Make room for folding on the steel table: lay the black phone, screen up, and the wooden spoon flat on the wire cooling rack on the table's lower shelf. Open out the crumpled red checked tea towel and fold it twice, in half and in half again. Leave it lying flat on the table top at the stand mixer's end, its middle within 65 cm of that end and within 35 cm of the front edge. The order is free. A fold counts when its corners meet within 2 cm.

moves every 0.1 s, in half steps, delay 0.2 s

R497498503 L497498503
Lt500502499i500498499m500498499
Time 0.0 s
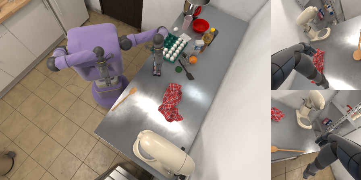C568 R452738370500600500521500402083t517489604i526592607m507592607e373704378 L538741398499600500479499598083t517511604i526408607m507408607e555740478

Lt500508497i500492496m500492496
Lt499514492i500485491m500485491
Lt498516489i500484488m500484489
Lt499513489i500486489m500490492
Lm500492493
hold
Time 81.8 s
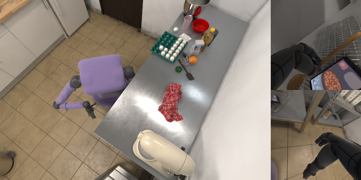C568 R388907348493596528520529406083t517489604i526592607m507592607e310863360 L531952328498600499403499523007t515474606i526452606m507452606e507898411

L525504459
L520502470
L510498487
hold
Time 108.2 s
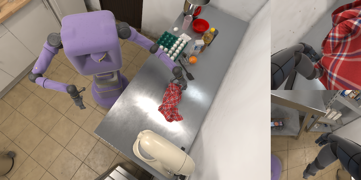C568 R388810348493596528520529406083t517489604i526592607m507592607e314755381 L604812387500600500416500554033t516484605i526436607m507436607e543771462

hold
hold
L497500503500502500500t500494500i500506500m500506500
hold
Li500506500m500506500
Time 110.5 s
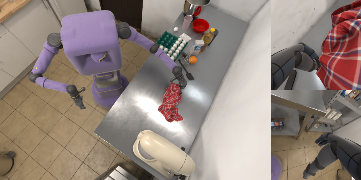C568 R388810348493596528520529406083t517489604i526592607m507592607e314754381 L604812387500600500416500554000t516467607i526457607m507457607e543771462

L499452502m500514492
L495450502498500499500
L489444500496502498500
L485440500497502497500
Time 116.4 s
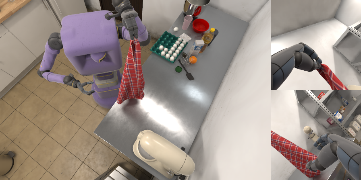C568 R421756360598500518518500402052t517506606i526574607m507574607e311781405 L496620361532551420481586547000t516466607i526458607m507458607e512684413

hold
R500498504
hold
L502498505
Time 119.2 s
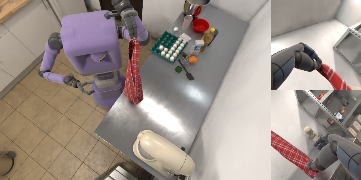C568 R421756360598500518518500402052t517506606i526574607m507574607e311781405 L496620361532550420481586547000t516466607i526458607m507458607e512684413

hold
hold
hold
hold
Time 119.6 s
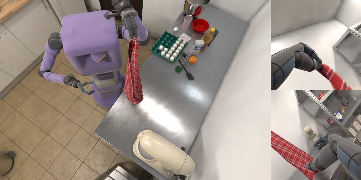C568 R421756360598500518518500402052t517506606i526574607m507574607e311781405 L496620361532550420481586547000t516466607i526458607m507458607e512684413

hold
hold
hold
hold
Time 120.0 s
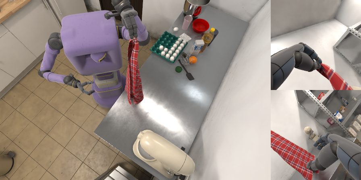C568 R421756360598500518518500402052t517506606i526574607m507574607e311781405 L496620361532550420481586547000t516466607i526458607m507458607e512684413

hold
hold
hold
hold
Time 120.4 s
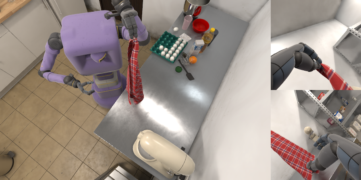C568 R421756360598500518518500402052t517506606i526574607m507574607e311781405 L496620361532550420481586547000t516466607i526458607m507458607e512684413

hold
hold
hold
hold
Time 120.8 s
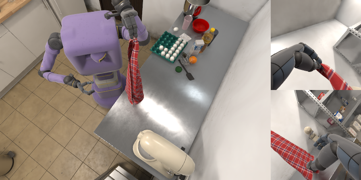C568 R421756360598500518518500402052t517506606i526574607m507574607e311781405 L496620361532550420481586547000t516466607i526458607m507458607e512684413

hold
hold
hold
hold
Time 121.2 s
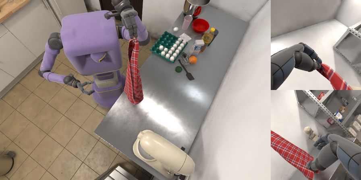C568 R421756360598500518518500402052t517506606i526574607m507574607e311781405 L496620361532550420481586547000t516466607i526458607m507458607e512684413

hold
hold
hold
hold
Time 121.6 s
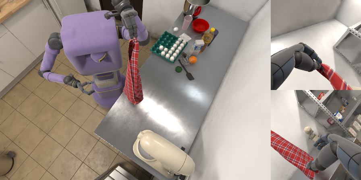C568 R421756360598500518518500402052t517506606i526574607m507574607e311781405 L496620361532550420481586547000t516466607i526458607m507458607e512684413

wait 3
R502502501500498500500 L499498506498512499500
R505506498500494500500 L498498510496524500500
R508508497500492500500 L500498511494532504500
R511508496500490500500 L498498510494536504500
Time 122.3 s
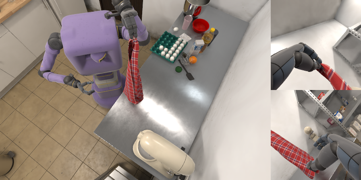C568 R421756360598500519519500402052t517506606i526574607m507574607e310780404 L496620361528549418484587547000t516466607i526458607m507458607e514686413

R511510496500488500500 L498496510495538502500e522522499
R511512494500488500500 L497496512495538502500
R511514494499486502500 L499498513494536504500
R511516494499486502500 L498498510494536504500
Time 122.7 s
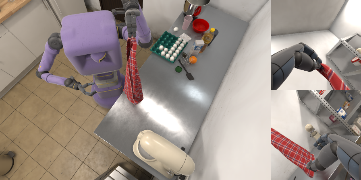C568 R424759359596499527527500404052t517506606i526574607m507574607e309774398 L495620363504546411495589546000t516466606i526458607m507458607e518690413

R512516492500486500500 L499498508494538504500
R512516492500486500500 L498498510494538504500
R512516492500486500500 L498498510495536502500
R510516493499486502500e518436451 L496496509495536502500
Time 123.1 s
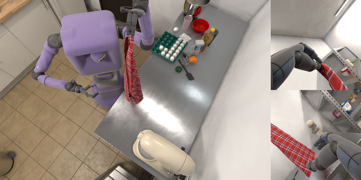C568 R426762357593499537537500407052t517506606i526574607m507574607e309762388 L494620364478542412505591542000t516466606i526458607m507458607e520695411

R511516494499486502500e524442456 L496496509494536504500
R512516492499488502500e528452462 L496496509494538504500
R514516493500486500500 L496498509494538504500
R512516492500486500500 L496498509494536504500
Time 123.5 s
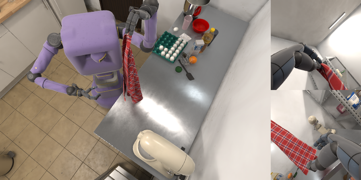C568 R429766355589500546546500411052t517506606i526574607m507574607e314750379 L493620366454538420513592536000t516466606i526458607m507458607e520698409

R511516494500486500500 L496498509495536502500
R511516494499486502500 L494498508495538502500
R512516492499486502500 L494498508494538504500
R512514492500486500500 L495496506494536504500
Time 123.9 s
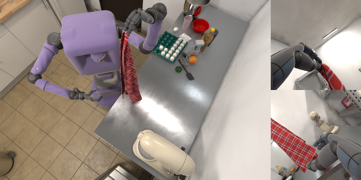C568 R431770353584500555555500416052t517506606i526574607m507574607e321745373 L492620368433534434521594527000t516466606i526458607m507458607e517698407

R513514495500486500500 L495496506497536503500
R511512494500486500500 L494496508495536502500
R511510496500488500500 L493498510494536504500
R508510497499490502500 L494498508494536504500
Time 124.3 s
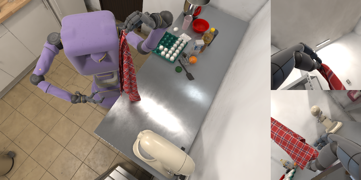C568 R434774351577500563563500423052t517506606i526574607m507574607e329743370 L491619369417530454524595518000t516465606i526458607m507458607e514696407

R507508499499492502500 L492498507495534502500
R505506498500494500500 L493498506497528501500
L495498506497516501500
hold
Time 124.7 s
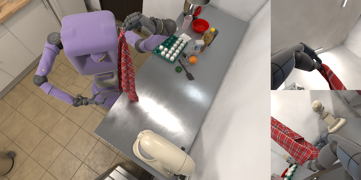C568 R436776350572500569569500428052t517506606i526574607m507574607e334742368 L490619370407527475526596507000t516465606i526458607m507458607e510691407

hold
hold
hold
hold
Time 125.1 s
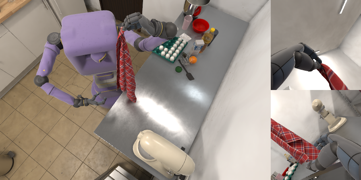C568 R436777350572500569569501428052t517506606i526574607m507574607e334742368 L489619371406526480526597505000t516465606i526458607m507458607e510691407

hold
hold
hold
hold
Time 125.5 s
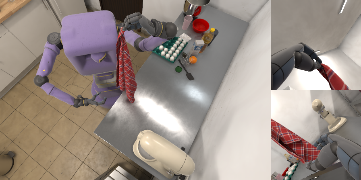C568 R436777350572500569569501428052t517506606i526574607m507574607e334742368 L489619371406526479526597505000t516465606i526458607m507458607e510691407

hold
hold
hold
hold
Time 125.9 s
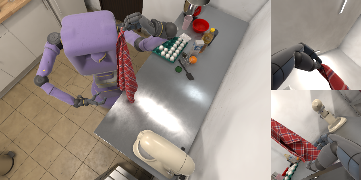C568 R436777350572500569569501428052t517506606i526574607m507574607e334743368 L489619371406526479526597505000t516465606i526458607m507458607e510691407

hold
hold
hold
hold
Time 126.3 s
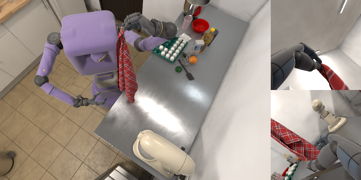C568 R436777350572500569569501428052t517506606i526574607m507574607e334742368 L489619371406526479526597505000t516465606i526458607m507458607e510691407

hold
hold
hold
hold
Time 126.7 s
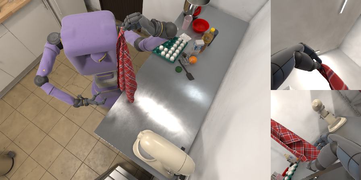C568 R436777350572500569569501428052t517506606i526574607m507574607e334742368 L489619371406526479526597505000t516465606i526458607m507458607e510691407

hold
hold
hold
hold
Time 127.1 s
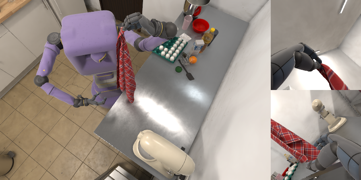C568 R436777350572500569569501428052t517506606i526574607m507574607e334742368 L489619371406526479526597505000t516465606i526458607m507458607e510691407

hold
hold
hold
hold
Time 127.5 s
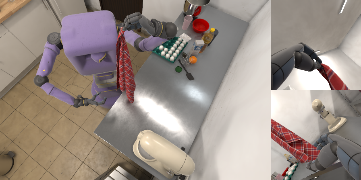C568 R436777350572500569569501428052t517506606i526574607m507574607e334742368 L489619371406526479526597505000t516465606i526458607m507458607e510691407

hold
hold
hold
hold
hold
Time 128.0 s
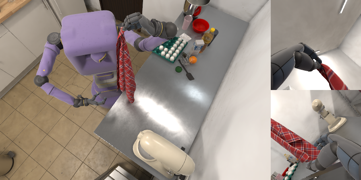C568 R436777350572500569569501428052t517506606i526574607m507574607e334742368 L489619371406526479526597505000t516465606i526458607m507458607e510691407

hold
hold
hold
hold
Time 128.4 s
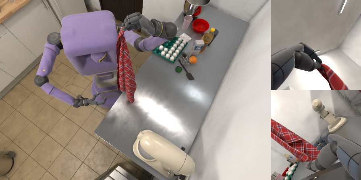C568 R436777350572500569569501428052t517506606i526574607m507574607e334742368 L489619371406526479526597505000t516465606i526458607m507458607e510691407

hold
hold
hold
hold
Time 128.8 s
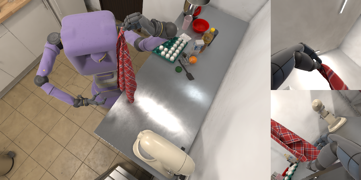C568 R436777350572500569569501428052t517506606i526574607m507574607e334742368 L489619371406526479526597505000t516465606i526458607m507458607e510691407

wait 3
R517500512t500504500i500495500m500495500
R535504524
R545506531i500495500m500495500
R547506532t500504500i500495500m500495500
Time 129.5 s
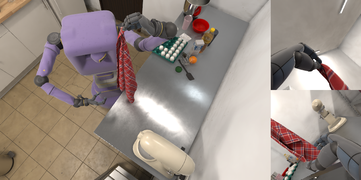C568 R439777351572500569569501428049t517508606i526572607m507572607e336744368 L489619371406526479526597505000t516465606i526458607m507458607e510691407

R549506533
R549506533t500504500
R545506531t500502500i500498500
R543506530498500499500t501512498i500491498m500495499
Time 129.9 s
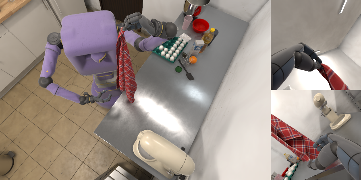C568 R449779358572500569569501428039t517512606i526566607m507566607e343748368 L489619371406526479526597505000t516465606i526458607m507458607e510691407

R537502530t500504499i500496499m500498499
R531500529t500499500i500501500m500501500
R526498525
R522498523
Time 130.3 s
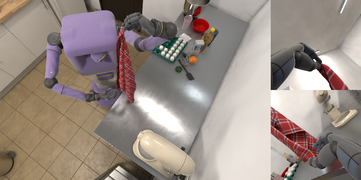C568 R458781363572500569569500428028t517519605i526562606m507562606e348752368 L490619371406526479526597505000t516465606i526458607m507458607e510691407

R520498524t500499500
R518498523
R519498522
R517496521
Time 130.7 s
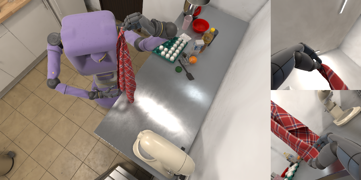C568 R464781368572500570570500428035t517515606i526565606m507565606e351755369 L490619371406526479526597505000t516465606i526458607m507458607e510691407

R511496516
hold
hold
hold
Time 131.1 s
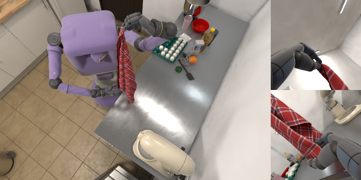C568 R467781371572500569569500428035t517515606i526565606m507565606e352757370 L490619371406526479526597505000t516465606i526458607m507458607e510691407

hold
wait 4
Rt500505500i500495500m500495500
hold
Rt500505500i500495500m500495500
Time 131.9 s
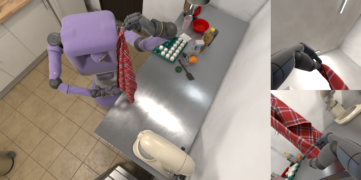C568 R467781371572500569569500428033t517516606i526564606m507564606e352757370 L490619371406526479526597505000t516465606i526458607m507458607e510691407

Rt500504500i500495500m500495500
Rt500504500i500495500m500495500
Rt500504500i500495500m500495500
Rt500504500i500495500m500495500
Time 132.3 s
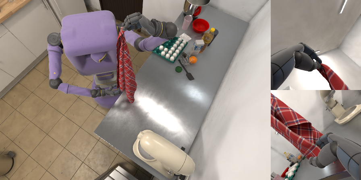C568 R467781371572500569569500428021t517521606i526558606m507558606e352757370 L490619371406526479526597505000t516465606i526458607m507458607e510691407

Rt500504500i500495500m500495500
Rt500504500i500495500m500495500
Rt500504500i500495500m500495500
Rt500505500i500495500m500495500
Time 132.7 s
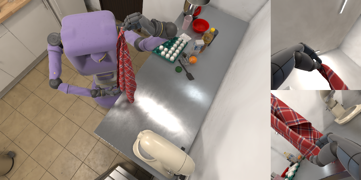C568 R467781371572500569569500428010t517526606i526552606m507552606e352757370 L490619371406526479526597505000t516465606i526458607m507458607e510691407

Rt499505500i500495500m500495500
Rt499505500i500495500m500495500
Rt500505500i500495500m500495500
Rt500506500i500495500m500495500
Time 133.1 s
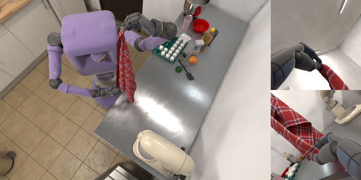C568 R467781371572500569569500428000t517530606i526546607m507546607e352757370 L490619371406526479526597505000t516465606i526458607m507458607e510691407

Rt500506499i500496499m500497499
Rt502521492i500486493m500491496
Rt504533484i500478486m500486493
Rt505539478i500474482m500483491
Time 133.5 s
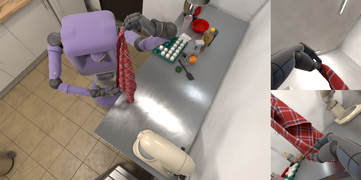C568 R467781371572500569569500428000t517530607i526546608m507546608e352757370 L490619371406526479526597505000t516465606i526458607m507458607e510691407

hold
hold
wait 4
R491490496495500502500 L512500516503492499500
R482482487488502503500 L527502534503484497500
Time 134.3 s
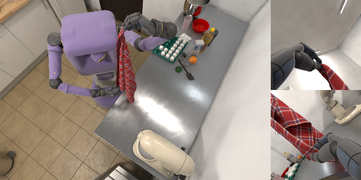C568 R467781371572500569569500428000t517531607i526545608m507545608e352757370 L490619371406526479526597505000t516465606i526458607m507458607e510691407

R472474479483504503500 L543506550506476496500
R466468474478506505500 L552508560507470494500
R463462470475508506500 L555512564507466494500
R461458469473508507500 L552514565507466494500
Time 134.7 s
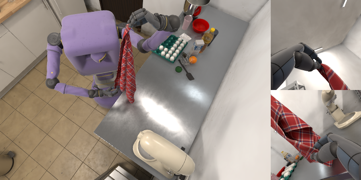C568 R462777367574511567567494426000t517531607i526545608m507545608e346751368 L499621379411530465527595514000t516465606i526458607m507458607e518696409

R463454470473506507500 L553518563509466495500
R464452473473506507500 L551518562509464495500
R466450474473506507500 L549520561508464493500
R468448475471506507500 L547522561508466493500
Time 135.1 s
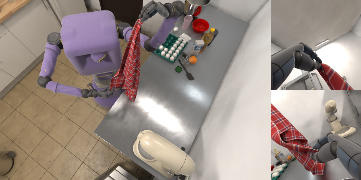C568 R454768360576528558564482425000t517531607i526545608m507545608e337742367 L511626392425536444525593526000t516465606i526458607m507458607e529701416

R469446475471506507500 L546524560511466496500
R470444478473506507500 L545528557512466499500
R472440479473508507500 L543528556515468500500
R474440480473508507500 L541530556518470504500e542514558
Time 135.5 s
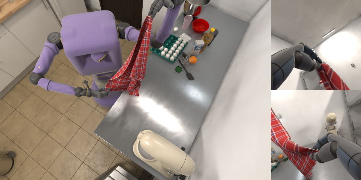C568 R447757354577544547562470427000t517531607i526545608m507545608e331730368 L522632403443542430519590539000t516465606i526458607m507458607e539704426

R476440480473506507500 L538530557519470506500e546520573
R477438483473506507500 L539532555521470507500e548524589
R479436484473508507500 L537534554521470507500e543524596
R481432485473506507500 L534534552521472507500e534522596
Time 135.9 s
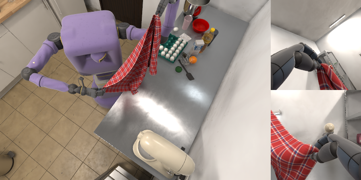C568 R443745349576556532560459431000t517531607i526545608m507545608e326717370 L531639414458551425504584554000t516465606i526458607m507458607e549708442

R480434487473506507500 L533538550521472507500e524522588
R482432487473508507500 L531538549521470507500e517522584
R483430488473508507500 L529540548520470505500e511520577
R485428489473506507500 L528542550521472503500e506516570
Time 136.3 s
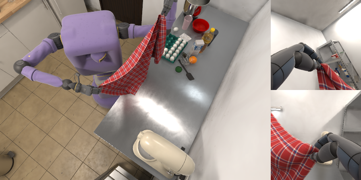C568 R439731345574566516559449437000t517531607i526545608m507545608e324703374 L539648424471561426487574566000t517465606i526458607m507458607e555712461

R489428491473506507500 L526546549523472497500e502514560
R491426491473508507500 L524550548523474493500e499514550
R490424493471508507500 L523552547525476489500e499514541
R491422496471508507500 L521554547525478487500
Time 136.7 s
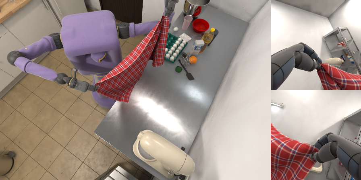C568 R437715342570571498559440446000t518531607i526545608m507545608e324689381 L546659435487572432473563573000t516465606i526458607m507458607e555715476

R495420498473508507500 L518556543526478485500
R498420499473506507500 L514560541526476485500
R500420500473506507500 L513560539525476487500
R501426503475506506500 L510558535525478489500e474526587
